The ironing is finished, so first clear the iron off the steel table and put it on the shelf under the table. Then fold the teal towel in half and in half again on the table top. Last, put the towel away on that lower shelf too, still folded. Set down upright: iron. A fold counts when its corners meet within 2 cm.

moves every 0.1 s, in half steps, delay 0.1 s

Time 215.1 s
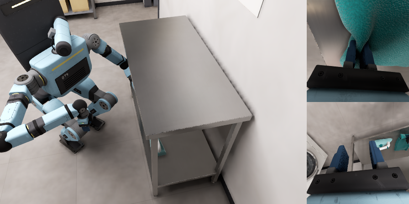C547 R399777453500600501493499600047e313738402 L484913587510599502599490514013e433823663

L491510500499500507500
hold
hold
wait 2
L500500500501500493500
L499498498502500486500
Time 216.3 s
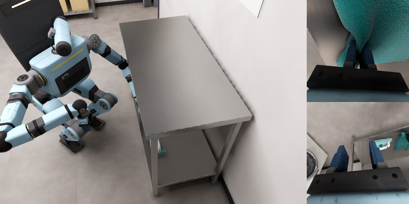C547 R399777453500600501493499600047e313738402 L481915586527596504595473513012e430824664

L497498499502500472500
L497500499502500472500
L499498498504500471500e486508498
L497498499505500473500
L497498499503500474500
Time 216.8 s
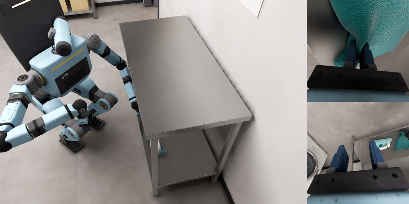C547 R399777453500600501493499600047e313738402 L481914586549587507586451512012e425827665

L498500501502500477500
L498500501502500481500
hold
hold
L500498500501500497500
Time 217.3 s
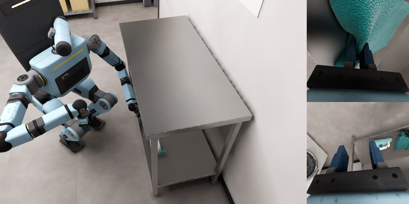C547 R399777453500600501493499600047e313738402 L480914586563577508577437511012e422829664

hold
L500500500
hold
L500498500500500500518
L493494499
L488490499501500497536
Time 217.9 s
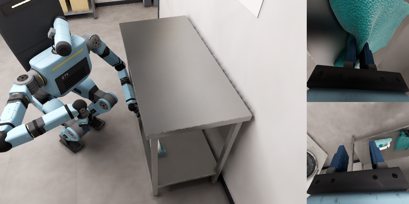C547 R399777453500600501493499600047e313738402 L480914586563577509576436511012e422829664

L486488498
L486488498500500500524
L486486498
L488484499
L490480498501500506500
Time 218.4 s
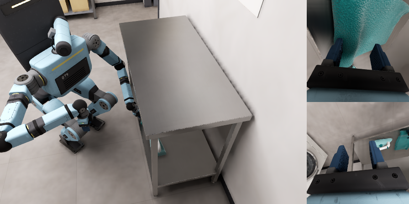C547 R399777453500600501493499600047e313738402 L476910585563577509576436511062e421828666

L493472499498500514500
L492456497496498520500
L490442494498494519515
L495430480499488512500e518490500
L502424471500480504526
